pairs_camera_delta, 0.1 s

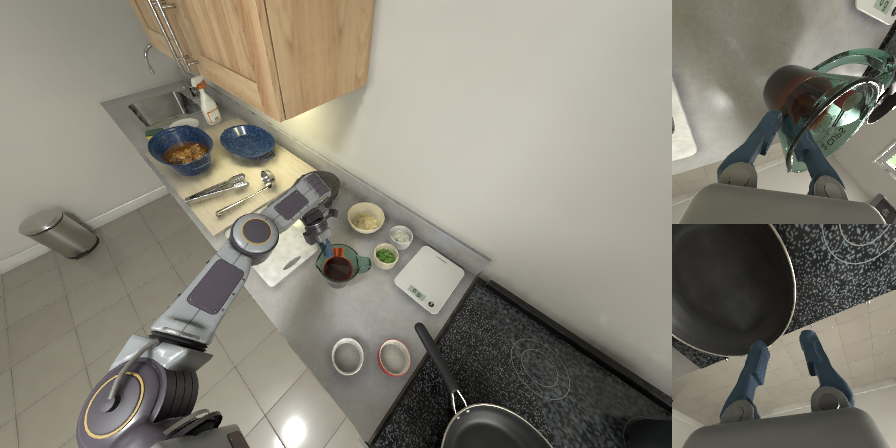R 383 567 291, 0 62 79, 57 65 -51, 33. L -28 90 711, 31 84 44, 57 21 -79, 6. Base. Head 45 52. Camera 1674, 0 -61 -79

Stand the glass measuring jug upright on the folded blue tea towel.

R: position x=+0 y=+0 z=+0 | L: position x=-25 y=-4 z=-45 rotation rx=+0.0 ry=+1.9 rz=-0.8 grip=-5 | head pan=-0.2 tilt=+0.0
